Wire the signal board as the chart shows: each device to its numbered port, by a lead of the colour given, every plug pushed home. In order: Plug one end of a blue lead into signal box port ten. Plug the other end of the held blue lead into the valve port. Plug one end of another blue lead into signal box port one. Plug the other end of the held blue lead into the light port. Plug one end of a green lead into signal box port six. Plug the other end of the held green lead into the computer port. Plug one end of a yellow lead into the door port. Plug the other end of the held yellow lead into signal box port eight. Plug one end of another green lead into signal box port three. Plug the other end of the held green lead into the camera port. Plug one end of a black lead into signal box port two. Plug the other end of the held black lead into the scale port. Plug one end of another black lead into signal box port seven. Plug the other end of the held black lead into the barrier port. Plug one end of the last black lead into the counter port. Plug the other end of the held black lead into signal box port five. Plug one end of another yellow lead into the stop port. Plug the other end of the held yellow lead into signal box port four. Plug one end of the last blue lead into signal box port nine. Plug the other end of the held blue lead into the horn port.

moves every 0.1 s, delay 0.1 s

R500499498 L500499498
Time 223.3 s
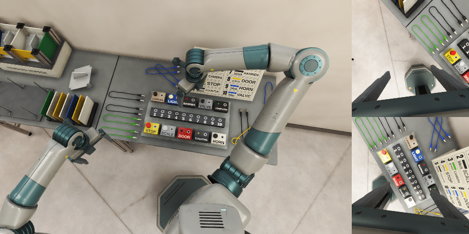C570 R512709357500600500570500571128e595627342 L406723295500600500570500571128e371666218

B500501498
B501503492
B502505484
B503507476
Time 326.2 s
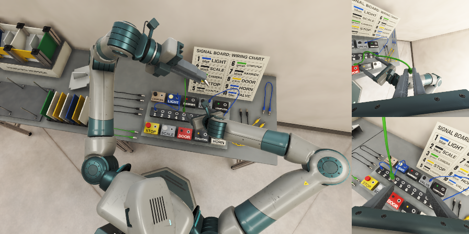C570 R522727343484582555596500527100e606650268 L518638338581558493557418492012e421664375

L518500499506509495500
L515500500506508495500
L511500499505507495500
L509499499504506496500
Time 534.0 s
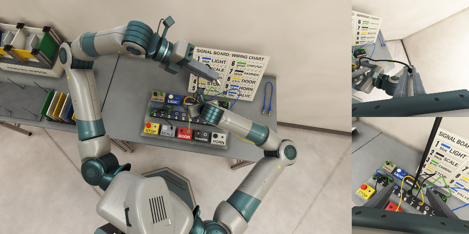C570 R518727357485582555596500527100e601700287 L527638338585550485546415473012e402650368

R500498499501500500460 L500499498
R500499499500500500460
R500499499500500500460
R500499499500500500460
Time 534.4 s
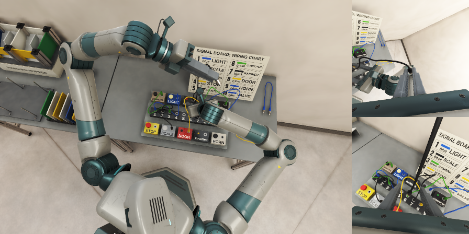C570 R518727357485582555596500527049e601700287 L527638338585550485546415473012e402650368

R500499499500500500460
R500499498500500500480
hold
hold
hold
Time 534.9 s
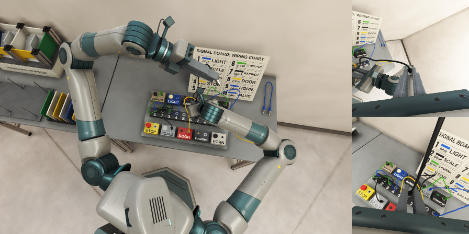C570 R518727357485582555596500527012e601700288 L527638338585550485546415473012e402650368

R500499499
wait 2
R503501500 L499508499503501501500e498502500
R508503502 L498518500506502502500
R515506505 L496532502511503503500
R520508508 L495541503515505504500
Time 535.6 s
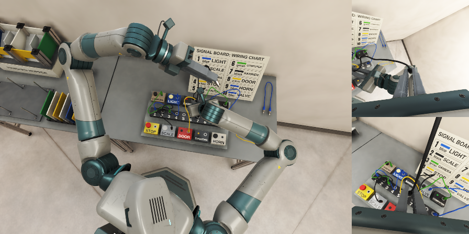C570 R519728358485582555596500527012e601700287 L526641338584552486546417470012e401651368

R524511509 L494550504519506506500
R527512510501501500500e512516485 L494555505521508507500e495515505
R529513510 L493557505522509508500e496515505
R530513508 L493558504521509508500e497515505
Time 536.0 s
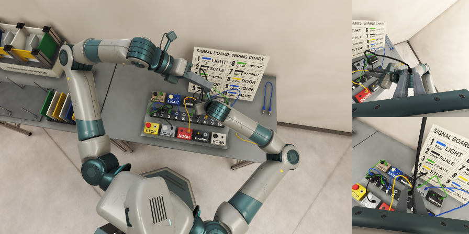C570 R527732362485582555596500527012e605703283 L525657340581559492548428450012e399655369

R530512506 L493559505521510508500e499517506
R530512502500501500500 L493559505521510509500e500516506
R529510496 L493559505521510509500e502516506
R527508491 L494558504521511509500e504515506
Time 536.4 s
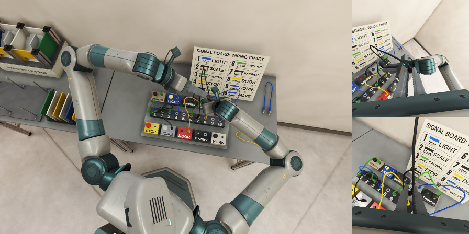C570 R537736364485582555597500526012e609707277 L522677342574567498547446430012e398660371

R522505489 L495559503520511510500e507513506
R517504490 L496559502520512510500
R510502493 L499559500519512511500
L502559499519512511500
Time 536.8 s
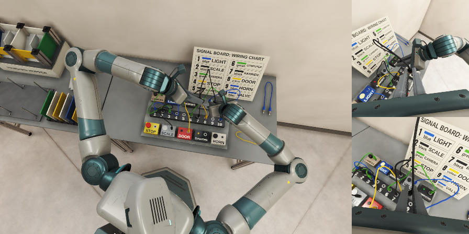C570 R544738361485582555597500526012e613709271 L521696344567574505541469414012e400664373

L507558496518512511500
L511557493517512511500e538511508
L516555490514511509500e542512507
L518552488511509507500
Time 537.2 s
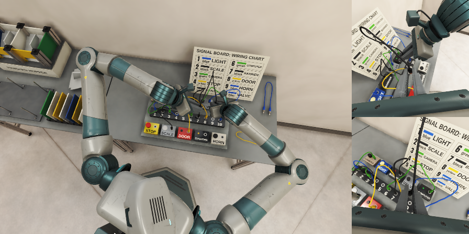C570 R545738360485582555597500526012e614709269 L523715343559580512531491405012e408668375

L518545488507505504500
L514535489
L509521493
L504510495
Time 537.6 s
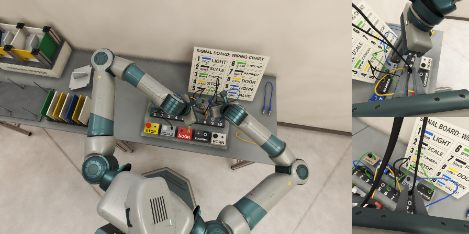C570 R545738360485582555597500526012e614709269 L529729340556582515526500403012e421673377

hold
R499499499
hold
hold
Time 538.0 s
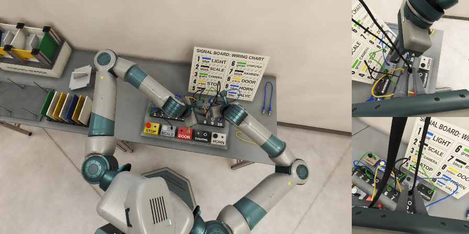C570 R545738360485582555597500526012e614709269 L530731339556582515526500403012e423675377

hold
R499499499
R498499499 L499499499
hold
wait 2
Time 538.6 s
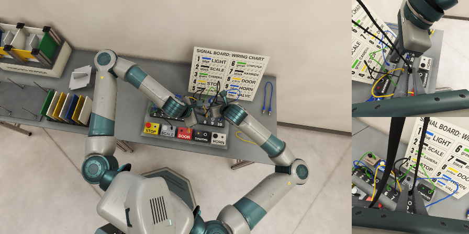C570 R544738360485582555597500526012e614709269 L530731339556582515526500403012e423675377

L491500505
R498499499 L482502511500499500500
R491500499 L467504520500498500500
R481501500501500500500 L456506527500496500500
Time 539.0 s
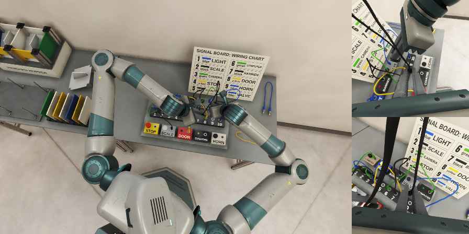C570 R544738360485582555597500526012e614709270 L527732341556582515526500403012e420676378

R467502500 L446507533500495500500e429511493
R456504500 L440508537500494501500
R447505500501500501500 L437508539500494501500
R441507500 L437509540500494501500
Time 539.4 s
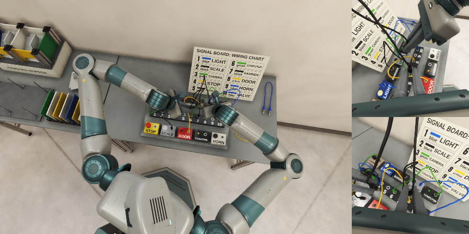C570 R534740361485582556597500526012e610710275 L510734352555582518531500405012e399679376

R439511500502500501500 L437509540500494501500
R441517500 L438509539500494500500e425514467
R449528501 L439508537500494500500
R459538503 L444507535500495500500
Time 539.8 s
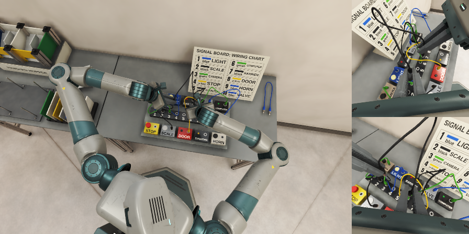C570 R515744361485581557597500525012e600713286 L490737365553582521537500407012e374684368

R473547504501500501500 L454506529501496501500
R486549504502500501500e488538497 L466505522501497501500
R495544503e493534493 L480502512
R499534502e495526493 L490500505
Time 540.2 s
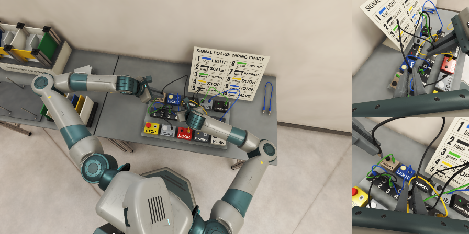C570 R506759363485580558597500525012e592722291 L475740375552582523541500409012e356688357

R499520501 L497499501500499500500
hold
R499503499
R500500499
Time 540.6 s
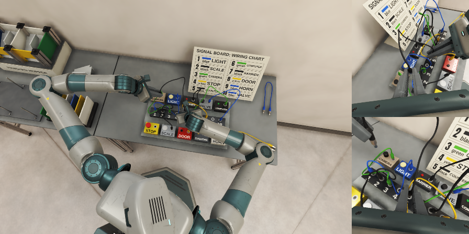C570 R506766364484580558597500525012e591729289 L473740376552582524542500409012e354688355

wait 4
R501498499
L501499498
hold
R501499498
hold
hold
hold
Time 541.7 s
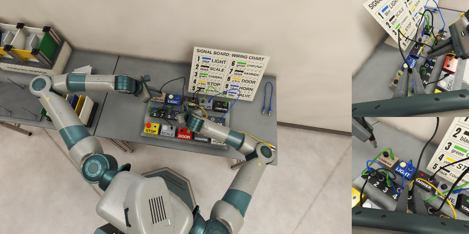C570 R506766364484580559597500525012e591729289 L474740376552582524542500409012e354688355

R501505497
R502511496
R502513497
R501511499
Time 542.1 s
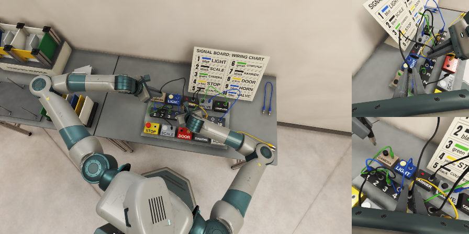C570 R506768363484580559597500525012e591730288 L474740376552582524542500409012e354688355

R500509501
R499507501
R500506500
R500504499
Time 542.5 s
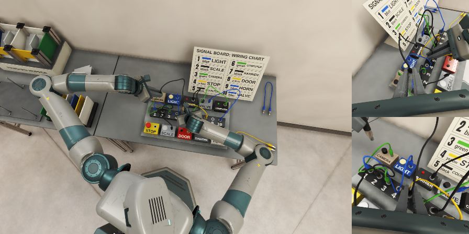C570 R506771364484580558597500525012e591732287 L474740376552582524542500409012e354688355

R500504499
hold
hold
hold
R500506499
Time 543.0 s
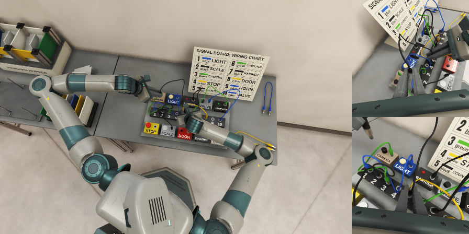C570 R506772364484579559597500525012e591732287 L474740376552582524542500409012e354688355

R500510499
R500513499
R500514499
R500514499
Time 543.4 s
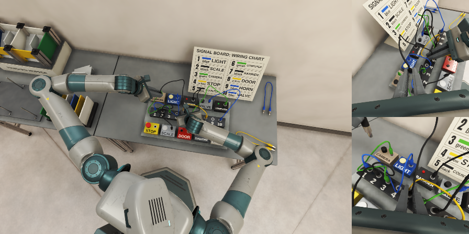C570 R506773364484579559597500525012e591733287 L474740376552582524542500409012e354688355

hold
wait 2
R500503499
R500497499
R500496499
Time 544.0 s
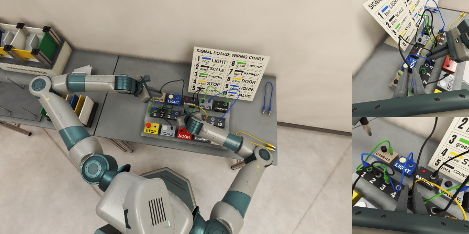C570 R506774364484579559597500525012e591734286 L474740376552582524542500409012e354688355

hold
R500495498
hold
hold
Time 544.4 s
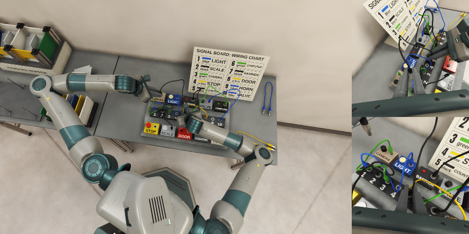C570 R506774364484580558597500525012e591733287 L474740376552582524542500409012e354688355

hold
R500502498
R500507498
R500508498
hold
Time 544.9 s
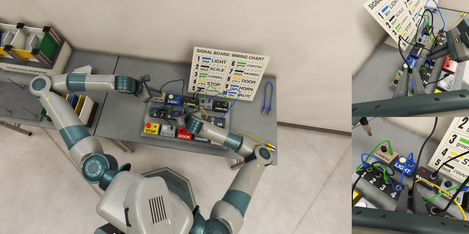C570 R506773364484579559597500525012e591733287 L474740376552582524542500409012e354688355

R500505498
R500502499499500500512
R500501499
R501496498
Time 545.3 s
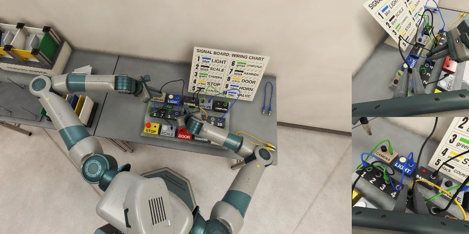C570 R506774364484579559597500525025e591734286 L474740376552582524542500409012e354688355

R502489492e502498499
R504482486
R507470477500501500500
R509459470499503501504
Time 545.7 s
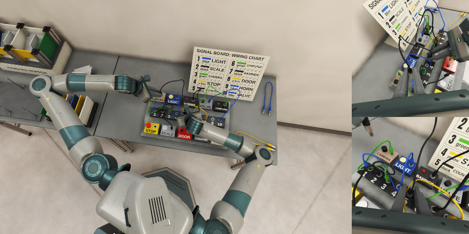C570 R506772362485579559597500525024e592733286 L474740376552582524542500409012e354688355

R510450469496512505500
R510445472492524510500
R510443478490534513500e489469522
R509443484489541515500e489448527
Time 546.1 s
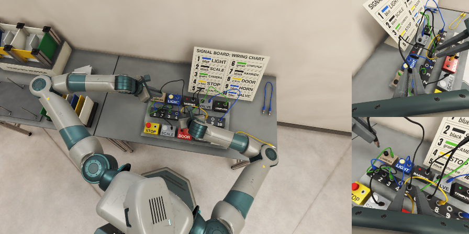C570 R509758354487580558599505515028e595726287 L474740376552582524542500409012e354688355

R509444489489545516500e492423526
R510444492490548516500e494402521
R511444493492549515500e494398513
R513445493494549514500e492403505 L501497498
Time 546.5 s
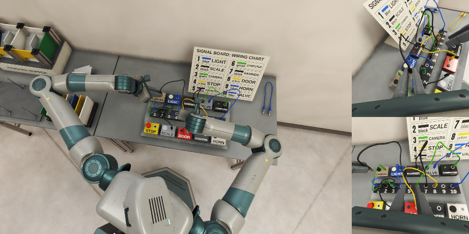C570 R512740350499586551592521467028e592705295 L473740376552582524542500409012e354689355

R519448491496549513500e494410495 L504490495500501500500
R526453489497549512500e498417486 L508481492
R537463486499550511500e505433479 L515466487500502500500
R545474483500550510500e510445474 L522456482500502500500
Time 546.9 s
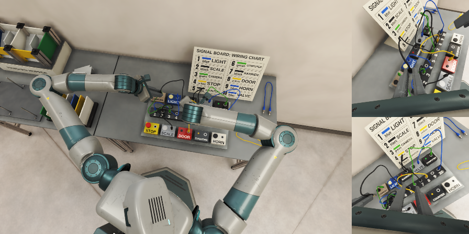C570 R518723348512589544557530423028e590674295 L474738375552582524541500409012e355688356

R551487481502551509500e514459472 L532452474500503500500
R553495480504551508500e516475475 L541456467500503500500
R553502479506551507500e515477474 L549467461500504501500
R553505479507551506500e514480475 L554479456500504500500
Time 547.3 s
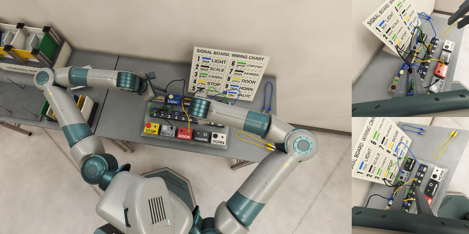C570 R533717342525591534504534406028e594659286 L483724368553582522539500408012e364680362

R553505479508551504500e514484477 L557493454500504500500
R552505479509550503500e511481476 L557504452500504500500
R552505480511550501500e511484478 L556514453500504500500
R553505480512550500500e511489480 L555523455500504499500
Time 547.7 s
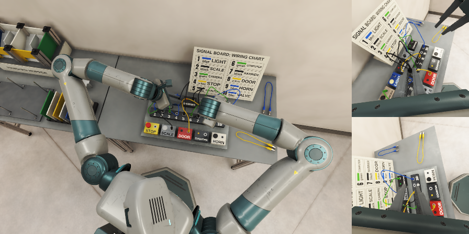C570 R550719336536590524451540423028e599653278 L501720355553582520535500406012e386671371

R552506480514550499500e508485480 L553530456500504499500
R552506480515549498500e507486481 L551536458500504499500
R552506481517548496500e506489483 L548541460500504499500
R551506481518548495500e508495485 L545545462500504500500
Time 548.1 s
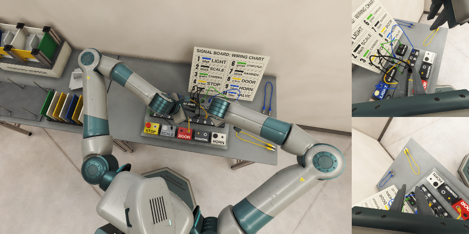C570 R567721330547587514419549466028e602648271 L518728341554582518531500405012e412672376

R551507482519547493500e504491487 L541551468500504500500
R551509482520547492500e503494490 L535557474
R549514483521546491500e505501494 L526561483500503499500
R546521484522545490500e507512500 L517561491
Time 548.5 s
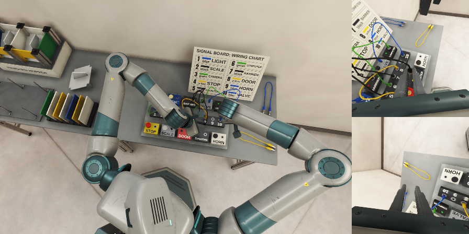C570 R584724325557582503419555522028e604645266 L532745331554583516528500404012e435682378

R542528486524544488500 L510552497500502499500
R536533487523541487500 L504541500
R524525491517529490500 L501525500
R513514494510516494500
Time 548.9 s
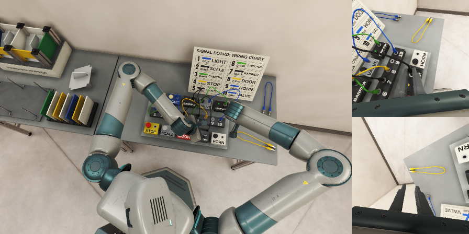C570 R598732320565575492449551569028e606649266 L537763328555582514525500403012e440697377

hold
R500500498
hold
hold
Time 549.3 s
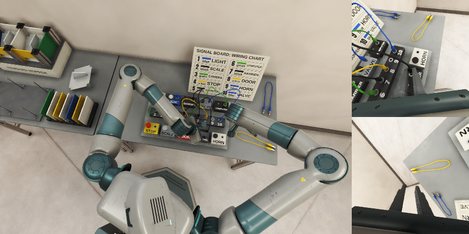C570 R602736319568573489462547580028e607652267 L537766328555582514525500403012e440699377

hold
hold
R497499500 L498499500
hold
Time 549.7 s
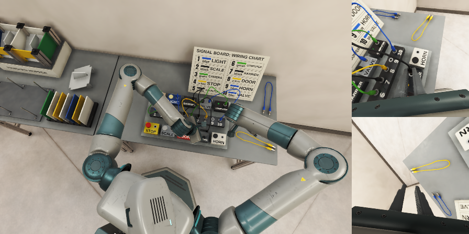C570 R602736319568573489462547580028e607652268 L537766329555582514525500403012e440699377

hold
L499499500
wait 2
L499504499
L499509499
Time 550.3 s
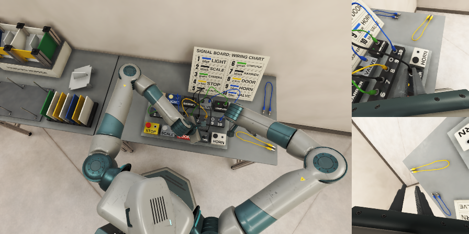C570 R601736319568573489462547580028e606652268 L537766329555582514525500403012e440699377

L499512499
L499511499
L499509499
L500507500
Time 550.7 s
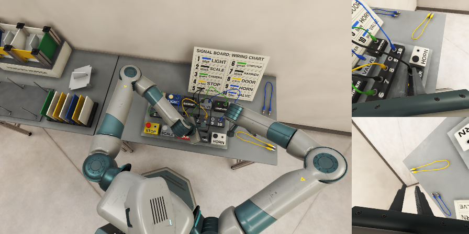C570 R601736319568573489462547580028e606652268 L537769329555582514525500403012e440702377

L499505500
L499504499
L499504500
hold
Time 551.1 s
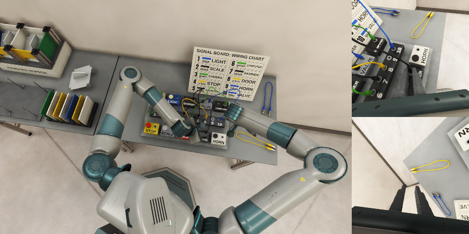C570 R601736319568573489462547580028e606652268 L537771329555582514525500403012e439704377

hold
hold
L499506500
L499510500
L499513500
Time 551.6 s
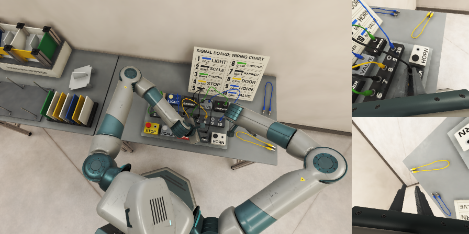C570 R601736319568573489462547580028e606652268 L537771329555582514525500403012e439704377

L499515500
hold
R500500500 L499510500
hold
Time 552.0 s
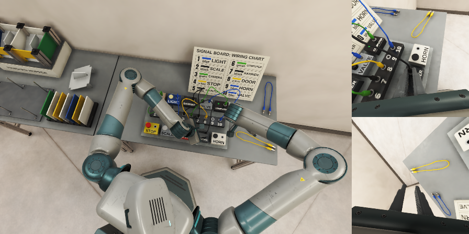C570 R601736319568573489462547580028e606652268 L537773329557581515525500403012e439707377

hold
hold
L499503500
L499497500
L499496500
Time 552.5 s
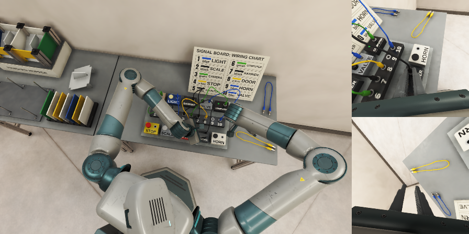C570 R601736319568573489462547580028e606653268 L537773329557581514525500403012e439707377

hold
hold
hold
hold
